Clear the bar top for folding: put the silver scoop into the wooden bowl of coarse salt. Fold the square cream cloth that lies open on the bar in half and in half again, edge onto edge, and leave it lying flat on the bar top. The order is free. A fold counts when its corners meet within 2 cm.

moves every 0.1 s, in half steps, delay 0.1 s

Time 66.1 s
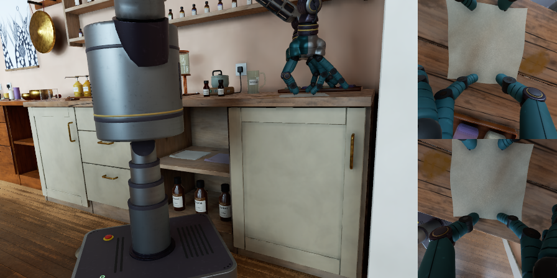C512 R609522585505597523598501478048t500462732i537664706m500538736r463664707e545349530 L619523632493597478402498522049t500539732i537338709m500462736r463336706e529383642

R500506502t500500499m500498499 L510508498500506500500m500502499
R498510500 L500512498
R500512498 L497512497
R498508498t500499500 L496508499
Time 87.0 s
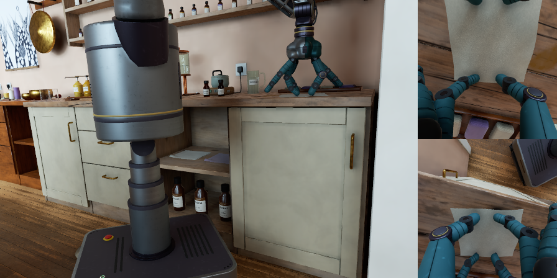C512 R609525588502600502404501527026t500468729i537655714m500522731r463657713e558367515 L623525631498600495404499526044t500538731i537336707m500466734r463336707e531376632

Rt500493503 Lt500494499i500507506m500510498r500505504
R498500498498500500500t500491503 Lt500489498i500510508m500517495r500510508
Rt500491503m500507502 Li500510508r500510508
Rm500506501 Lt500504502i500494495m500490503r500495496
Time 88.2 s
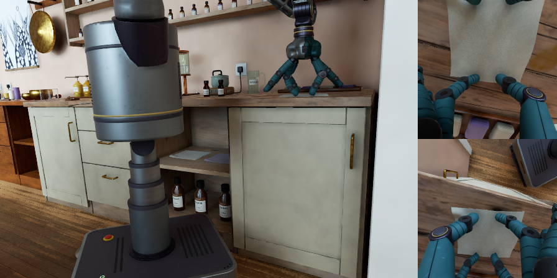C512 R609525588502600501404502527045t500461732i537664707m500534734r463662709e557367516 L623525631498600495404499526044t500538732i537336707m500466734r463336707e531376632

Rm500506502
Rt500495502 L494510499
Rt500496502
Rm500506502
hold
Rm500506502 Lm500495502
Rt500496501
hold
L494512499500500502500
Lt500507503
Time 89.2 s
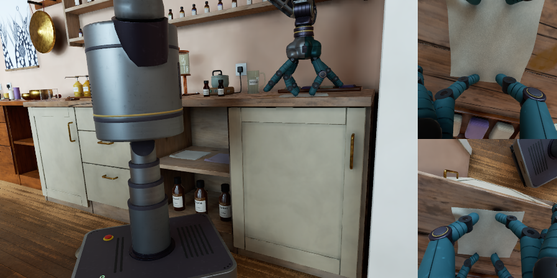C512 R609524588502600501404502527045t500462732i537664707m500535734r463662709e557367516 L623525631498600496404499526044t500538732i537336707m500465734r463336707e531376631

Rt500497501 L494510499t500506502
L494510499t500505502
hold
Rm500507503
Lt500504501
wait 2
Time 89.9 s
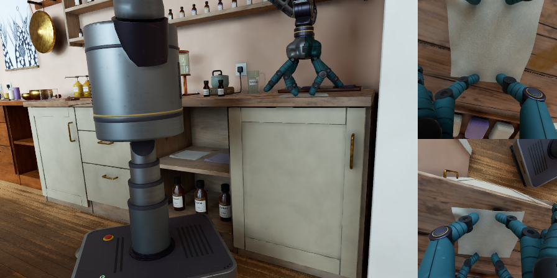C512 R609524588502600501404502527045t500462732i537664707m500535735r463662709e557367516 L623525631497600496404498526045t500539733i537336706m500465734r463336707e531377631

Rt500502500m500500501 Lt500497500m500501501
Rt500505500m500496500 Lt500494500m500504501
Rt500505500m500495500 Lm500505500
Rt500505500m500495500 Lt500493499m500505500
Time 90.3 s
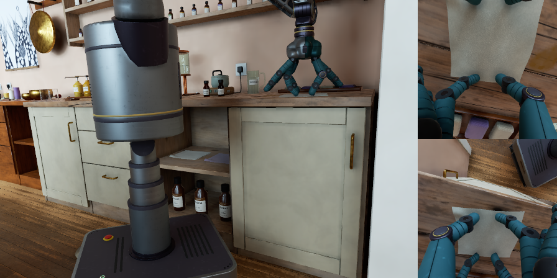C512 R609524588502600501404501527041t500464732i537664707m500533734r463662709e557367516 L623525631497600496404499526041t500536733i537336706m500467735r463336707e531377631

R495506497t500505500m500495500 Lt500493499m500505500
Rt500505500m500496500 Lm500505500
R497508497t500505500m500496500 Lt500495500m500504500
Rt500505500m500496500 Lt500495500m500504500
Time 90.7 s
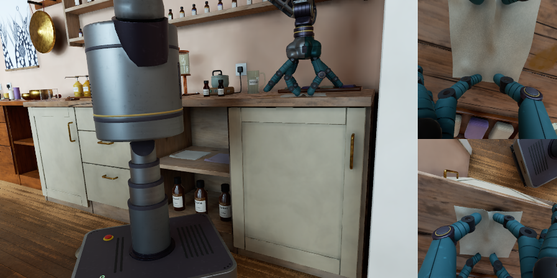C512 R609525588503600501404502527028t500470732i537664707m500527734r463662709e557367516 L623525631497600496403498526029t500531732i537336706m500473734r463336707e531377631

Rt500504500 Lt500495500m500504501
R496508499t500504500m500497501 Lt500495500m500504501
Rt500504501m500497501 Lt500495500m500504501
Rm500497501 Lt500495500m500504500
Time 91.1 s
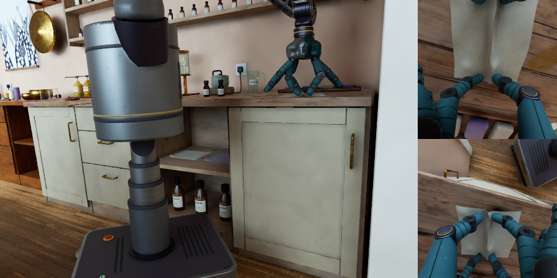C512 R609525588503600501404502527021t500474731i537664707m500523734r463662709e557366516 L623525631497600496403498526021t500527732i537336706m500478734r463336707e531377631

Rt500504500m500496500 Lt500495500m500505500
Rt500499500m500496500 Lt500495500m500505500
Rt500499500m500496500 Lt500495500m500505500
Rm500496500 Lt500495500m500505500
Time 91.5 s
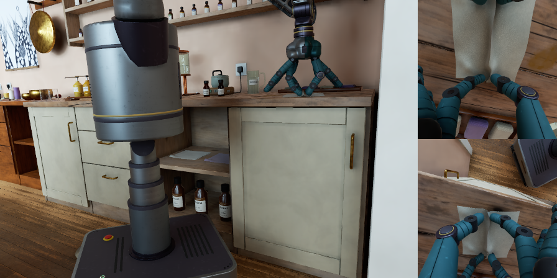C512 R609525588503600501404503527013t500476731i537664707m500518734r463662709e557366516 L622525631497600496403498526011t500522732i537336706m500483734r463336707e531377631

R497510497m500496501 Lt500495500m500505500
L499508496t500495500m500504500
Rm500497501 Lt500495500m500504500
R497508497m500496501 Lt500495500m500505500
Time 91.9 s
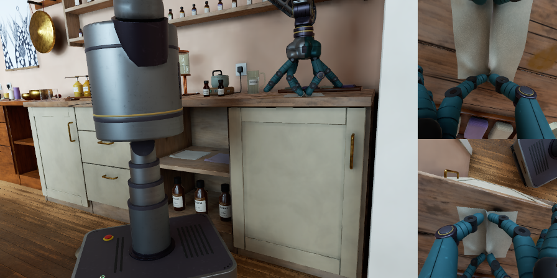C512 R609525588503600501404502527008t500476731i537664707m500513734r463662709e557367516 L622525631496600496404497526002t500518732i537336706m500488734r463336707e531377631

Rm500496501 L498510498t500495500m500505500
Rm500496500 Lt500495500m500505500
Rm500496500 L500510498t500494500m500504500
Rt500505498i500498502m500492496r500501499 Lt500499499m500502499
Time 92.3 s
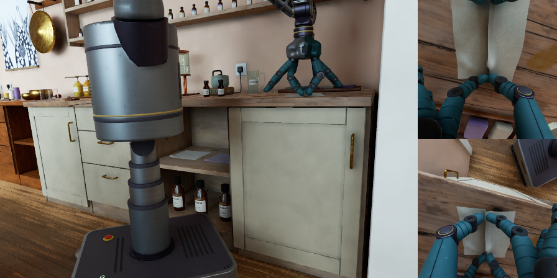C512 R609525588503600501404502527004t500476731i537664707m500508734r463662709e557367516 L622525631496600496404497526000t500516732i537336706m500492735r463336707e531377631

Rt500516494i500492507m500477488r500497503 L500510498t500488494i500505504m500518491r500505504
R496510499t500526489i500490508m500465479r500492507 Lt500477489i500510508m500533482r500510508
R496508499t500527488i500490508m500462477r500488509 L495508497t500470485i500510508m500542475r500510508
Ri500490508r500488509 Li500510508r500510508
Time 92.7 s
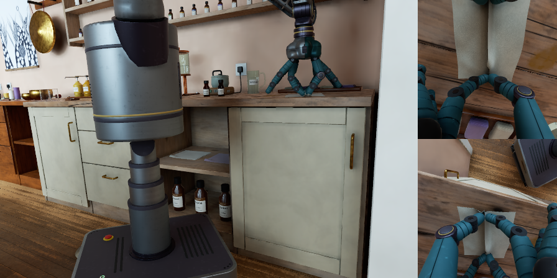C512 R610525588503600501404503527000t500478730i537656713m500506733r463657713e557367516 L623525631497600496404498526000t500515732i537343712m500493734r463343712e531377631

Ri500490507r500490507 Li500510507r500510507
Rt500526489i500489507r500489507 Li500511507r500511507
Ri500489507r500489507 Li500511507r500511507
R495506497i500489506r500490506 L498504498i500511507r500511507
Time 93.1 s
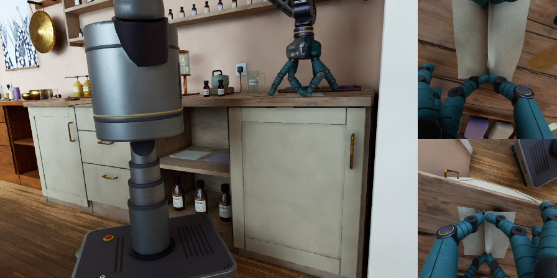C512 R610525588503600501404503527000t500478730i537641723m500506733r463640725e557366516 L623525631497600496404498526000t500514731i537357722m500493734r463357722e531377631

R495496497i500489506r500492504 L498494498i500511506r500511506
R496486499t500525489i500492504m500464478r500495502 L498486498t500473486i500508504m500540476r500508504
R498486498t500514493i500505497m500480487r500507496 L497484497t500486492i500495497m500523486r500495497
Rt500497499i500523486m500509498r500522486 Lt500508498i500481489m500493497r500478486
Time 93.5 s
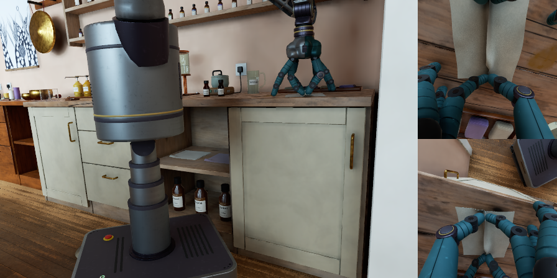C512 R609523588502600501404502527000t500478730i537632728m500506733r463634728e557365515 L623524631497600496404498526000t500514731i537366727m500493734r463366727e531375631

Rt500485501i500529481m500527501r500521486 Lt500519500i500472482m500474500r500474483
Rt500482503i500523483m500530503r500519486 L498498500t500522501i500477483m500473502r500478483
Rt500486502m500522503r500514489 Lt500517502r500488490
Rt500494501m500508501
